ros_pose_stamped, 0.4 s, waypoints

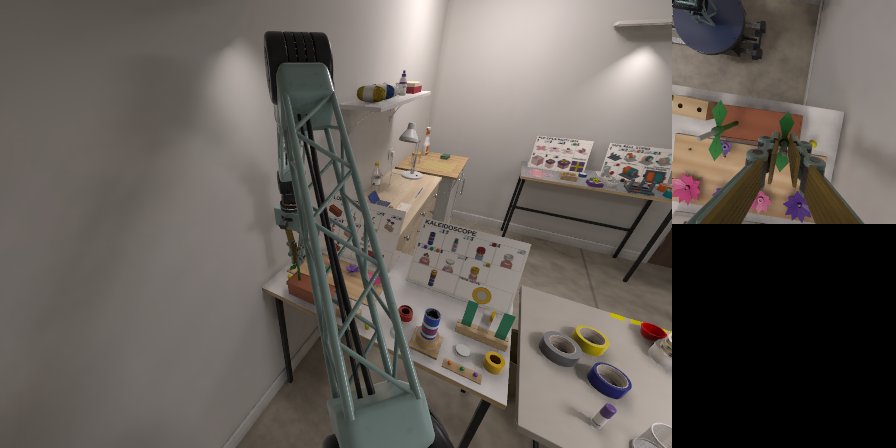R 625 -569 180, -1 0 -100, 100 2 -1, 16. Base. Camera 27 132 884, 44 -74 -51, -86 -51 0
pose: {position: {x: 0.6248, y: -0.5695, z: 0.1796}, orientation: {x: -0.701, y: -0.713, z: 0.002, w: 0.004}}
gripper: {position: 0.0158}
base: {forward: 0.0000, left: 0.0000, turn_left: 0.000}

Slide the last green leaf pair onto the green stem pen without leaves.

pose: {position: {x: 0.6245, y: -0.5691, z: 0.1747}, orientation: {x: -0.701, y: -0.713, z: 0.002, w: 0.002}}
gripper: {position: 0.0002}
base: {forward: -0.0006, left: 0.0000, turn_left: 0.000}
